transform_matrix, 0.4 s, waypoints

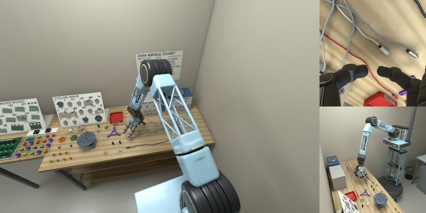R 780 138 83, 16 0 -99, -50 86 -8, 17, tips 0 -21 158, 30 122 159, 0 19 160, -30 125 157. Base. Camera 17 179 1075, 67 -22 -71, -31 -95 0
matrix: -0.850 -0.501 0.164 0.780 -0.508 0.861 0.001 0.138 -0.142 -0.082 -0.986 0.083; gripper: 0.017; thumb: 0.000 -0.021 0.158; index: 0.030 0.122 0.159; middle: 0.000 0.019 0.160; ring: -0.030 0.125 0.157
base: 0.000 0.000 0.000

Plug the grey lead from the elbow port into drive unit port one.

matrix: -0.545 -0.834 0.085 0.755 -0.832 0.551 0.067 0.168 -0.103 -0.034 -0.994 0.080; index: 0.030 0.126 0.156
